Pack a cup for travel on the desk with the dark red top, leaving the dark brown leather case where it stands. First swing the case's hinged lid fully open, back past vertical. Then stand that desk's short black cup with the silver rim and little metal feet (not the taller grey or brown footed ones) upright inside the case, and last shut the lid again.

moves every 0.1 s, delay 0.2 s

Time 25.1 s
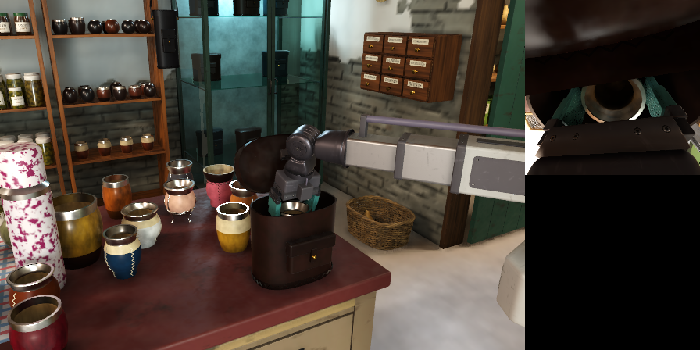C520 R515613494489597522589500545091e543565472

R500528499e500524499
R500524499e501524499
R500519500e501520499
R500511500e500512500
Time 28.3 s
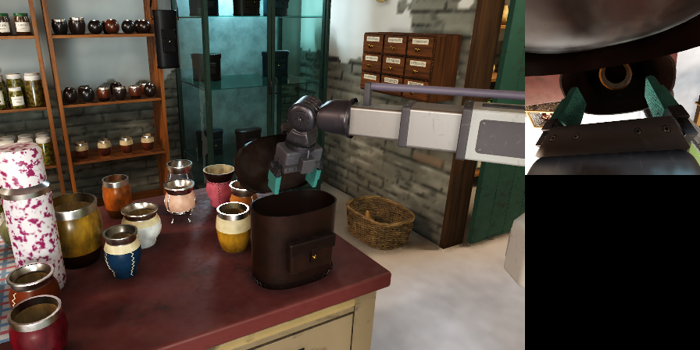C520 R515594493488596524589500545094e543547471

R500470500e500476500
R500471500e500476500
R500474500e499476501
R500480500e499479502
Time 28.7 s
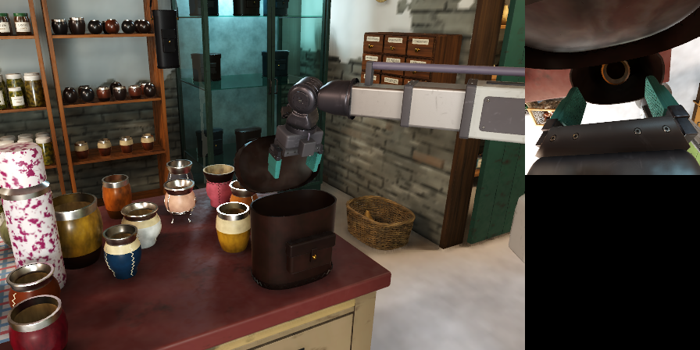C520 R515584493488596524589500545094e543537471

R500488500e499487501
R500496500
hold
hold
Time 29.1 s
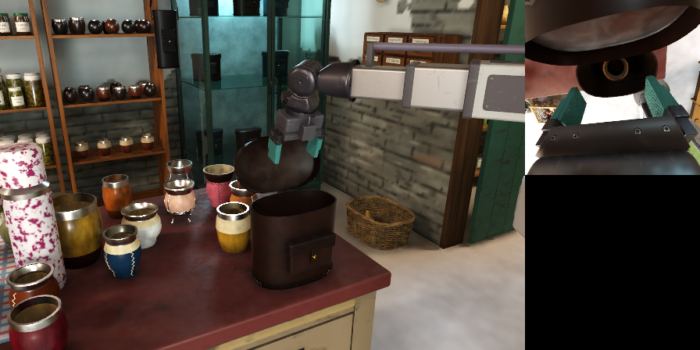C520 R515576494488597523589500545094e543529471

hold
R498496505507500503500
R495491510514500507500
R494487513518500509500
R492484515519500510500
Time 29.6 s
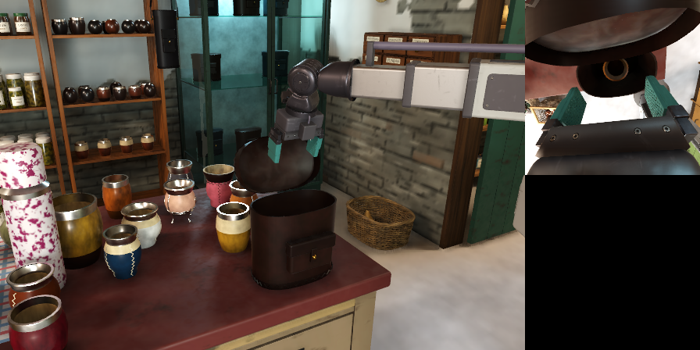C520 R514576494487596526589500545094e543529471

R491482518519500509500
R489480522518500509500
R485480529517500509500
R482482535515500508500
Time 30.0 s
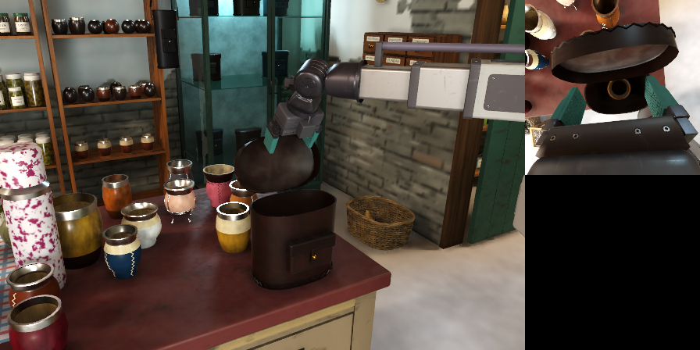C520 R511570500476584548589500545094e546529466

R478489542
R477497544502500501500
R481508538494500497500
R487516526487500493500
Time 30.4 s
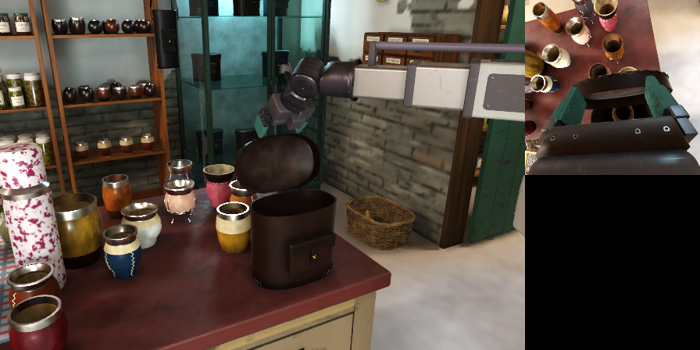C520 R505564513469572562589500545094e542529472

R492520516483500491500
R495519510482500491500
R497518506481500491500
R499515503481500491500
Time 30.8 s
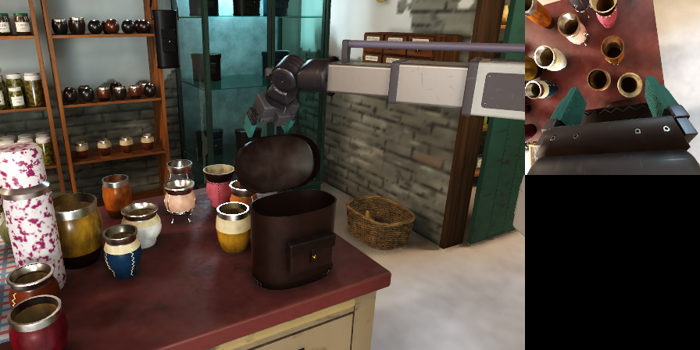C520 R499569525475582551590500545094e533529487

R500513501481500491500
R500511499481500490500
R502508496481500490500
R505505491483500491500
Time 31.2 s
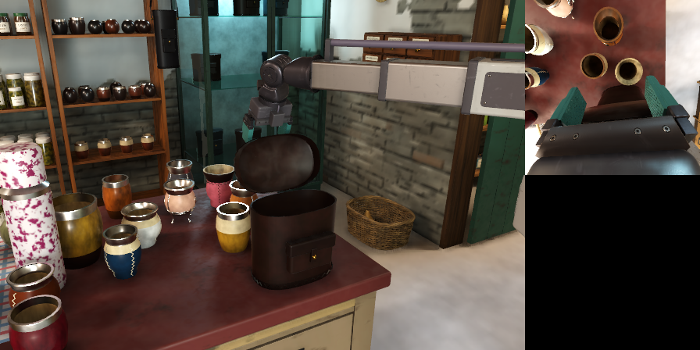C520 R498575527485595529589500545094e526529499

R510502481
R514500473498500499500
R517499467506500503500
R517497465510500505500
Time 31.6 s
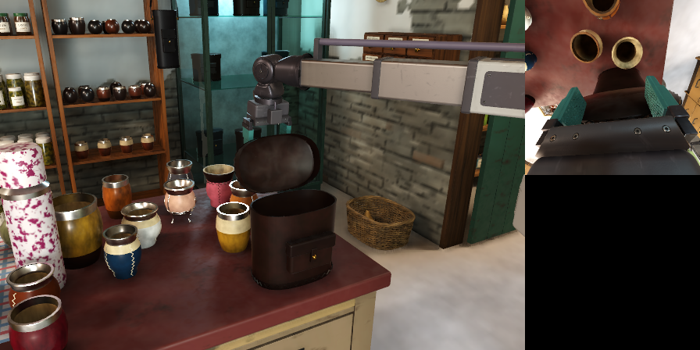C520 R500577523496600508589500545094e523529505

R518496463512500506500
R519495461512500506500
R519495463511500506500
R517495468510500505500
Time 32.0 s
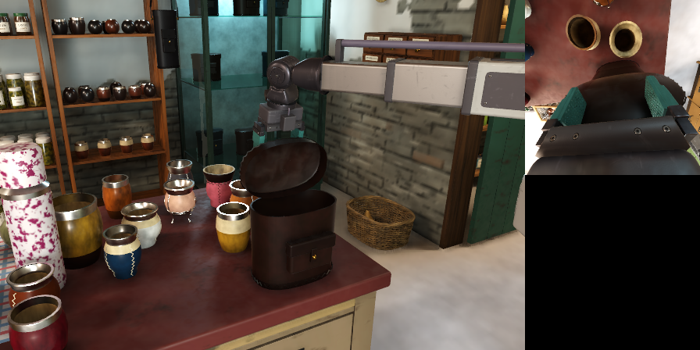C520 R507576509491598519589500545094e533529487

R510496481506500503500
hold
hold
hold
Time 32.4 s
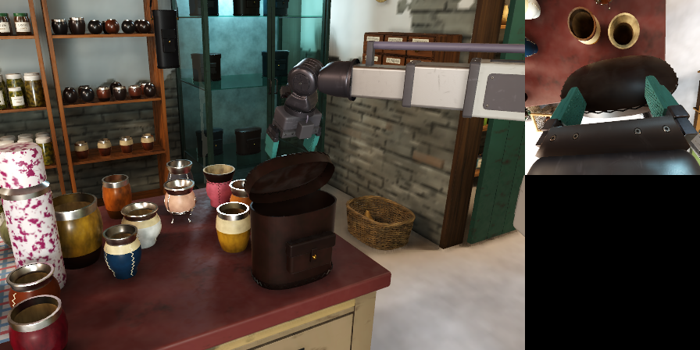C520 R513574497484594532589500545094e543529470

hold
hold
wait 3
R500502500
R500507500e500507500
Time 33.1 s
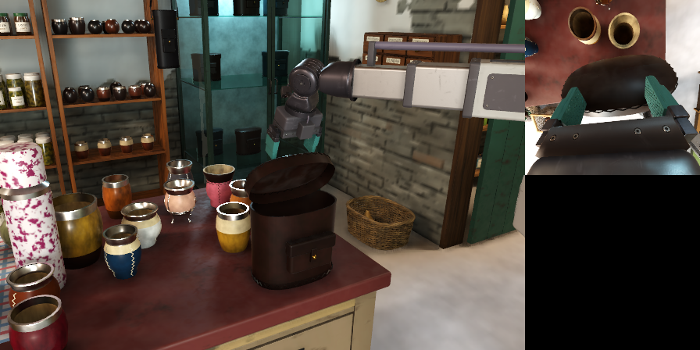C520 R513574497484593532589500545094e543529470

R500516500e500515500
R500524500e500522500
R500530500e499525502
R500531500e499524502
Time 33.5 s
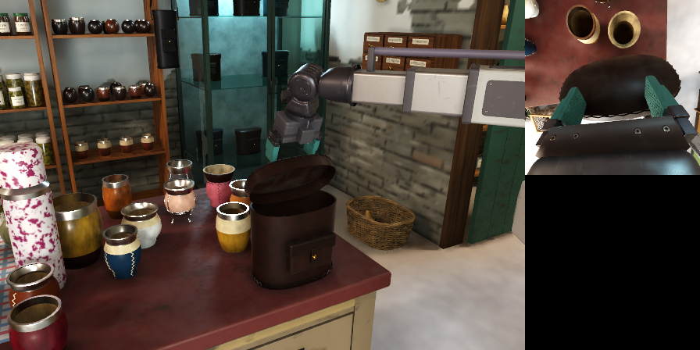C520 R513578497484594532589500545094e543531470

R500530500e500524501
R500530500e500524500
R500529500e500524500
R500529500e500524500
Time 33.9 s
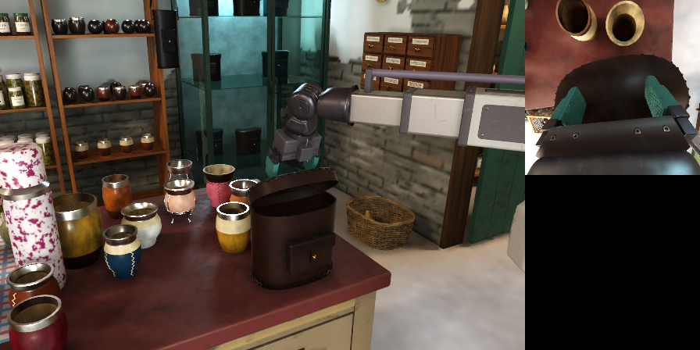C520 R513589497485594530589500545094e543542471

R500525500e501524499
R500519500e501519498
hold
hold
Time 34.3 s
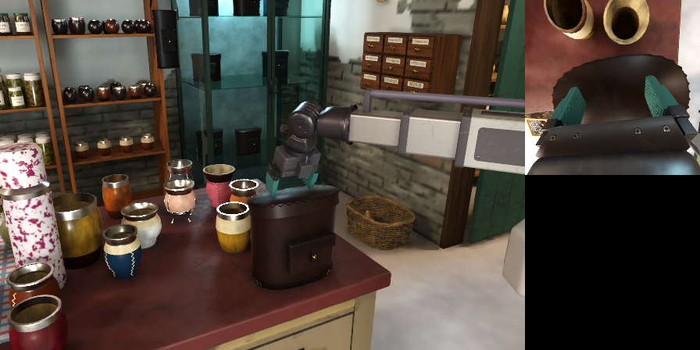C520 R513599497484594531589500545094e543552471

hold
hold
hold
R500502500497500498500
R500504500493500497500
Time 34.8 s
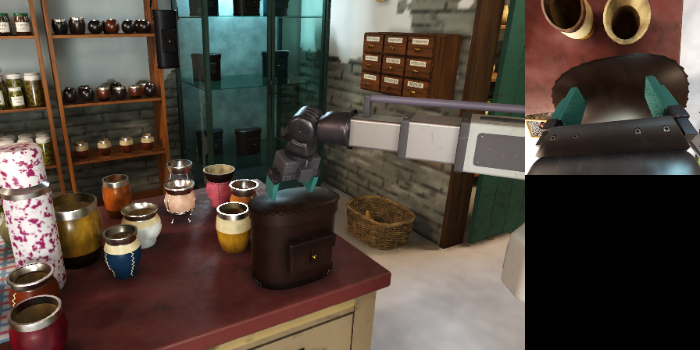C520 R513600497484594532589500545094e543554470

R499504500492500496500
R500504500493500497500
R500503500495500497500
R500502500496500498500
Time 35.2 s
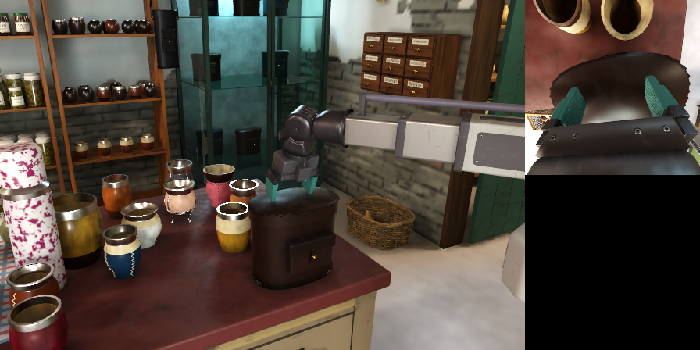C520 R513601497488596524589500545094e542554473

R500498500503500502500
R500494499512500506500
R502490495517500508500
R503487489518500509500
